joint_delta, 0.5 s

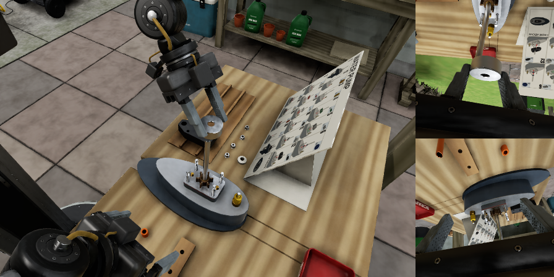R joints 76 26 -102 111 -39 -21 88, 469 -9 991, 17 56 -81, -96 29 0, 110. L joints 98 46 -112 133 -51 -38 141, 511 203 1096, 56 -26 -78, 42 91 0, 47. Torso joints 880. Base. Camera 602 -128 1468, -18 61 -77, 94 34 5

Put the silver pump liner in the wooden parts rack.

R502501501501499501502500 L449659500452611559270490 T498 B500500500
